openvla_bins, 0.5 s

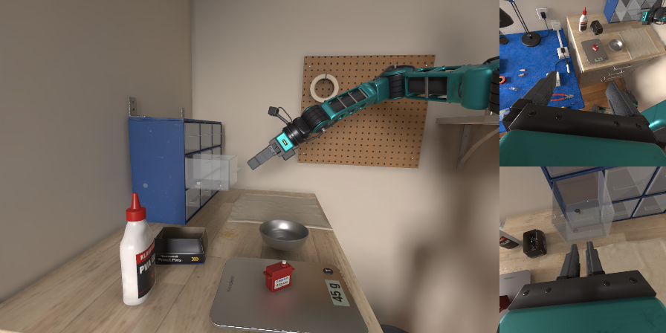R 11 -9 672, -80 57 19, 12 -17 98, 16. L 389 -141 36, -67 58 46, 51 -9 85, 94. Camera 282, 3 -99 -17

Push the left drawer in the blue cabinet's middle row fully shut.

67 125 140 128 130 132 45 128 128 128 128 128 128 255
